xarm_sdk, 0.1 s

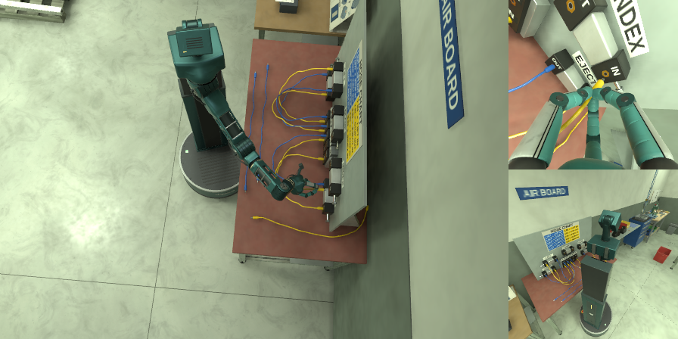R 571 411 238, 24 83 -51, 90 0 43, 1, tips 0 -9 154, 5 3 151, -10 6 154. Base. Camera 973 -48 2122, -29 10 -95, 25 97 3
arm.set_servo_cartesian([570.6, 410.7, 237.8, 140.1, -48.4, 121.8])
arm.set_gripper_position(5)
arm.move_thumb(0.0, -9.3, 153.6)
arm.move_index(5.1, 2.9, 151.3)
arm.move_middle(-9.6, 5.6, 153.7)
base.move(0.0, 0.0, 0.0)

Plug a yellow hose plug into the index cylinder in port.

arm.set_servo_cartesian([571.5, 418.9, 239.5, 141.4, -47.7, 121.4])
arm.set_gripper_position(0)
arm.move_thumb(0.0, -1.7, 149.6)
arm.move_index(-0.1, 0.0, 148.3)
arm.move_middle(0.3, -0.8, 147.8)
base.move(0.1, 0.0, 0.0)
